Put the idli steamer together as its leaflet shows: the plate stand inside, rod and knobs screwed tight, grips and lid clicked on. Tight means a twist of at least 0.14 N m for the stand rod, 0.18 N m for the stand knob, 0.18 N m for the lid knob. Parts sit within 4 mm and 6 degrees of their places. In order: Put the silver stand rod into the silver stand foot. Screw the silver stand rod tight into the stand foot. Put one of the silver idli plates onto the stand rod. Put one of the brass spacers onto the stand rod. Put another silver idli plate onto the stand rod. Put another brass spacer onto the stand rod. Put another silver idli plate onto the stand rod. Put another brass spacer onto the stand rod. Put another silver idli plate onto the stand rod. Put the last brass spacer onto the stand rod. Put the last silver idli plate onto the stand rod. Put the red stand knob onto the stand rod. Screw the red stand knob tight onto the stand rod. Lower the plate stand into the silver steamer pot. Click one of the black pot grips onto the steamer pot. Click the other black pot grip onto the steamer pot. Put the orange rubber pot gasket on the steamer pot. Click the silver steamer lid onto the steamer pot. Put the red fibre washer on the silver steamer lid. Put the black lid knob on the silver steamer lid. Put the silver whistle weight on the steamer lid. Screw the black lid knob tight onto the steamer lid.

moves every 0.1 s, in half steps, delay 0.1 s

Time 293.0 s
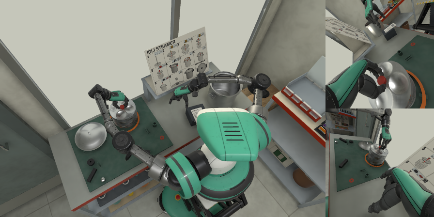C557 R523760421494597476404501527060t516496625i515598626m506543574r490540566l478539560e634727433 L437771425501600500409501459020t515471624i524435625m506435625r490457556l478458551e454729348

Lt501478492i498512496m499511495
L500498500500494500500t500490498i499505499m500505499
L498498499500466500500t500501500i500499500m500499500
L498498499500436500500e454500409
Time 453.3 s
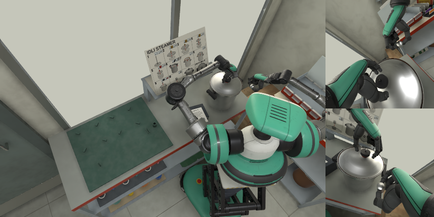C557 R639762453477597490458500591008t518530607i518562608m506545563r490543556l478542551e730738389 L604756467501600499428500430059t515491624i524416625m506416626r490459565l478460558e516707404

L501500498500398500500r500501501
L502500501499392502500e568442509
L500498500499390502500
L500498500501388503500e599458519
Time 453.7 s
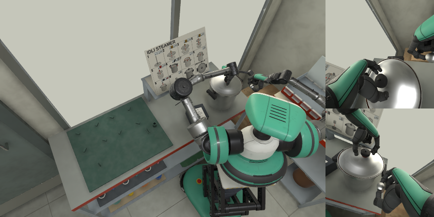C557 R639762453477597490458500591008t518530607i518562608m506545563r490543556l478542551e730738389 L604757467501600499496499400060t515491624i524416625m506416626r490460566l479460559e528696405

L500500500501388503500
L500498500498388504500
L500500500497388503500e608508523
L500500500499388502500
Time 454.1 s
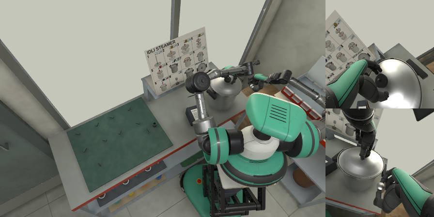C557 R640762453478597490458500591008t518530607i518562608m506545563r490543556l478542551e730738389 L604756467502600500562499422060t515491624i524416625m506416626r490460566l479460559e544693409

L501498498499388502500e590548528
L501498498497392501500
L501500498497430501500
L501500498499472502500
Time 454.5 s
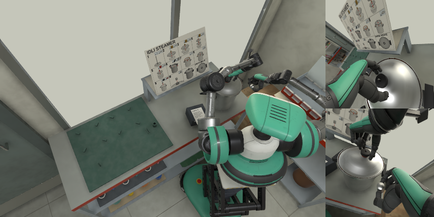C557 R640762453478597490458500591008t518530607i518562608m506545563r490543556l478542551e730738389 L604756467501600500600499492060t515491624i524416625m506416626r490460566l479460559e562701414

hold
hold
L499500497
hold
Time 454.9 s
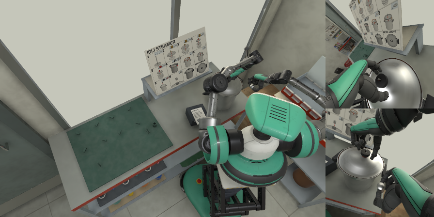C557 R639762453477597490458500591008t518530607i518562608m506545563r490543556l478542551e730738389 L604756467500600500600500504060t515491624i524416625m506416626r490460566l479460559e565703414

Lt500497500i499502500m500503500
Lt500492500i499508500m500508500
L500498500500502500500t500488500i500512500m500512500
Lt500489500i500512500m500511500
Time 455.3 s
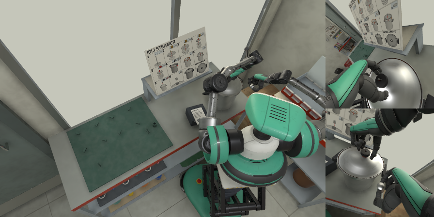C557 R640762453477597490458500591008t518530607i518562608m506545563r490543556l478542551e730738389 L604756467500600500600500504053t515488624i523419625m506419626r490460566l479460559e565703414

L500500500500504500500t500495500i500505500m500506500
L501502498500508500500t500497500i500500499m500500499
L501502498500516500500t501487497i499508498m500508497r500500499
L500502500500548500500t502470491i498516496m499516494r500500497l500500498
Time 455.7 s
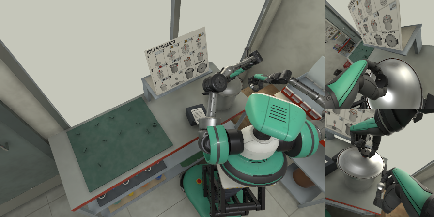C557 R639762453477597490458500591008t518530607i518562608m506545563r490543556l478542551e730738389 L604756467500600500600500501037t515480625i524427625m506427626r490460566l479460559e564703414

L500500500500586500500t504458482i497524493m499524491
L500500500500606500500m499523491r500500497l501500497e417466484
L498500499500608500500t504460483r500500497
L498500499500608500500t503464486i498521495m500520493l501499498
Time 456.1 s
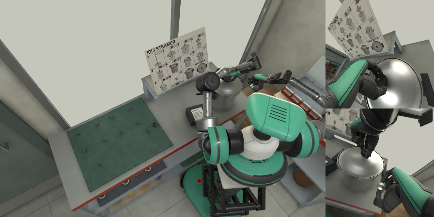C557 R639762453477597490458500591008t518530607i518562608m506545563r490543556l478542551e730738389 L604757467500600500581500441032t516477624i523429625m505429625r490460563l479460556e548696411

L500500500500608500500t502469489i499518496m501517494r500500497l500500498
L500502500500608500500t501476493i499514497m502513496l500500498
L500502500500608500500t500483496i499510498m501510497r500499497l500500498
L503502499500608500500t500488497i499507498m501507498r500499497l500499498e416536477
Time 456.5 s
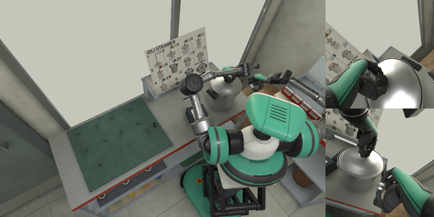C557 R639762453477597490458500591008t518530607i518562608m506545563r490543556l478542551e730738389 L604757467500600499524499403033t515477624i524430625m505429625r490460560l479460554e532699408

L503500499501608498500t500491498i499505499m500506499l500499498
L501500498499606497500t501493499i499504499m501504499r500499498
L500500500498602499500t502489498i499506499m500507498r500498499l500499499
L500502500500598500500t503481496i498510498m500510497e491550511
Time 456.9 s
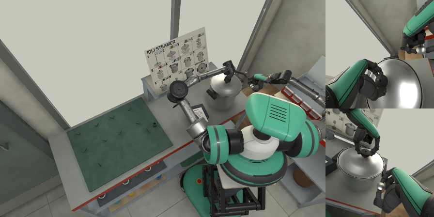C557 R639762453477597490458500591008t518530607i518562608m506545563r490543556l478542551e730738389 L604757467500600499440499420035t514479624i524429625m506429626r490459557l478459552e516711405

L502502501500596500500t503475493i498512497m500512496e508540517
L502502501500598500500
L501502503500602500500i499512497m500512496
L501502503500608500500t502476494e572534544
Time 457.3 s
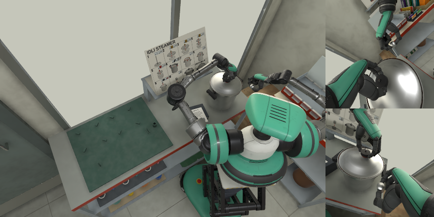C557 R639762453477597490458500591008t518530607i518562608m506545563r490543556l478542551e730738389 L605757467500600500405500470033t515479624i524430625m506430625r490458556l478458551e518718408

L502500501500610500500
L502500501499610502500t500478495i498511498m500510497
L501502503499610502500t500480495i498510498m500509497e636494534
L502500501499590502500t499482496i498510498m500508498
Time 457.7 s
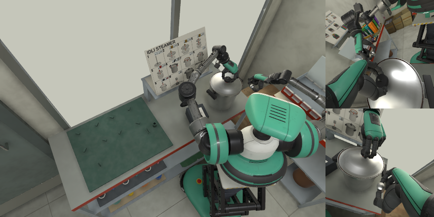C557 R639762453478597490458500591008t518530607i518562608m506545563r490543556l478542551e730738390 L605757467501600500417501556033t517479624i525430626m506430625r490458556l478458551e543723419

L502500501501548503500t498484496i498510498m500508498
Lt497485497i498509498m500507498
Lt497486497
Li498508498
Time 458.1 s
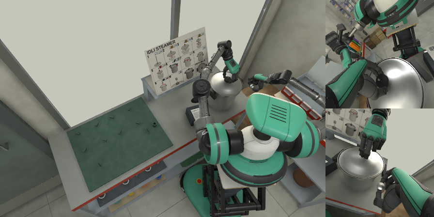C557 R639762453478597490458500591008t518530607i518562608m506545563r490543556l478542551e730738389 L605756467501600500438501579034t517479624i525429626m506430626r490458556l478458551e551722420

hold
Lt497486497
Lt497484496i498509498
hold
Lt498491498i499505499m500504499
Lt500499500i500501500m500501500
L501498503t500501500i500499500m500499500
L501498503501498503500t500502500i500498500m500498500
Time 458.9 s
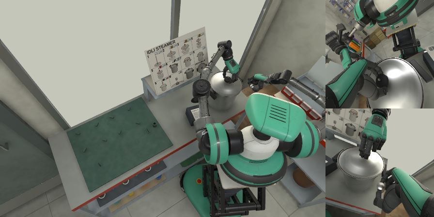C557 R639762453477597490458500591008t518530607i518562608m506545563r490543556l478542551e730738389 L605756467501600500438501579036t517480624i525428626m506429626r490458556l478458551e551722420

L502500501499476502500t499502500i500498500m500498500
L500500500499436502500t500502500i500498500m500497500
L496500498499406502500t499507500i500493500m500492500r500502502l500501501e379504476
L495498498500392500500t499510500i499489500m500488500r500501504l500500503
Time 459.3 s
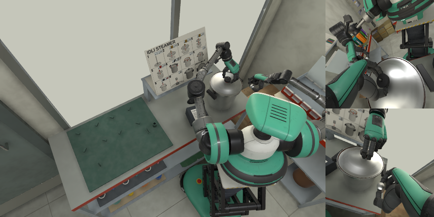C557 R640762453477597490458500591008t518530607i518562608m506545563r490543556l478542551e730738389 L605757468500600500418500557042t517483624i525425626m506426626r490458556l478458551e544723419

L495496496501388498500t499507500i499492500l500501504e389484458
L499498497501388498500m500496499r500501506l501503504
L500498496501390498500r500501505l501502505
L500500496501396498500t499500500r500501505e456448462
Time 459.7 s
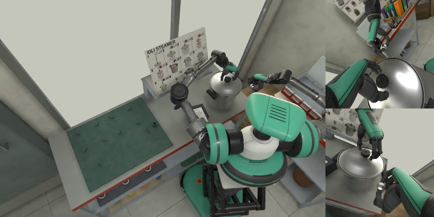C557 R639762453477597490458500591008t518530607i518562608m506545563r490543556l478542551e730738389 L605757467500600499405499470059t516491624i524416626m506416625r490460563l479461557e518718409

L499498497501402498500r500500502
L501498498501404498500r500500501l500500501
L501496498500404500500e523434488
L501500498500398500500
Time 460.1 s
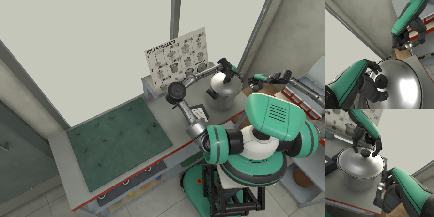C557 R639762453477597490458500591008t518530607i518562608m506545563r490543556l478542551e730739390 L605757467501600499440500420059t515491625i524416626m506416625r490460566l479461559e516709404

L501498498502392501500
L500502500501390503500e583450516
L499500502499388502500
L499500502499388502500
